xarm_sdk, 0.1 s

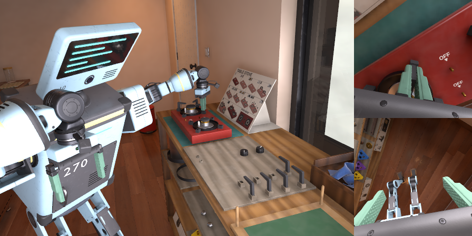R 352 -176 1110, 0 0 -100, 0 -100 0, 110. L 95 802 986, 0 0 -100, 13 -99 0, 8. Base. Camera 929 -491 1479, -59 74 -33, 79 60 -8
right.set_servo_cartesian([351.8, -175.6, 1109.8, -180.0, 0.0, 0.0])
right.set_gripper_position(850)
left.set_servo_cartesian([95.5, 802.1, 985.8, -180.0, -0.1, 7.3])
left.set_gripper_position(58)
base.move(0.0, 0.0, 0.0)

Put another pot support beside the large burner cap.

right.set_servo_cartesian([351.6, -175.1, 1109.8, -180.0, 0.0, 0.0])
left.set_servo_cartesian([96.1, 803.3, 983.8, -180.0, -0.1, 5.8])
left.set_gripper_position(0)
